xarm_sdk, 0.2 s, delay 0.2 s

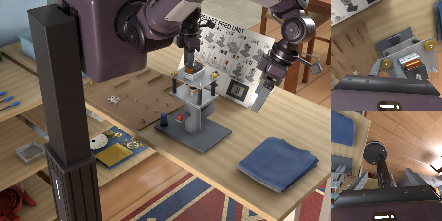R 271 -439 1208, -36 17 -92, -73 -67 16, 110. L 437 108 1022, 0 1 -100, -26 -96 -1, 32. Base. Camera -538 -1252 1914, 45 70 -55, 84 -55 -1
right.set_servo_cartesian([271.1, -439.1, 1208.5, 170.0, 21.7, -51.2])
right.set_gripper_position(850)
left.set_servo_cartesian([436.5, 107.6, 1022.3, -179.6, 0.1, -15.3])
left.set_gripper_position(247)
base.move(0.0, 0.0, 0.0)

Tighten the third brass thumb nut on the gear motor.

right.set_servo_cartesian([271.0, -439.0, 1208.4, 169.9, 21.7, -51.2])
left.set_servo_cartesian([436.6, 107.0, 1022.3, -179.6, 0.4, -30.5])
left.set_gripper_position(77)
base.move(-0.2, -0.1, 0.0)
